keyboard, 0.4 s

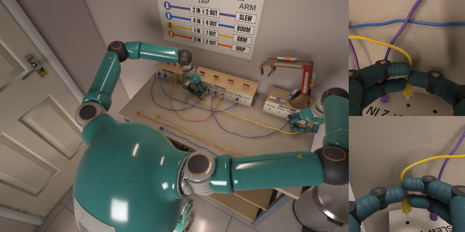R 445 789 481, -14 98 13, -85 -18 50, 0, tips 0 -10 129, 12 3 131, -12 9 131. L 30 789 737, 23 97 -10, -82 24 52, 0, tips 0 10 129, 12 -4 130, -12 -8 131. Base. Camera 826, -10 79 60, 99 12 0

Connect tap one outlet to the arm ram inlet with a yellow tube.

R> d5 f5 w11 k1 j1 thumb 0 1 -2 index 0 -1 -1 middle 0 -2 -2 L> d5 f5 w9 thumb 0 -2 -2 index 0 2 -2 middle 0 2 -1
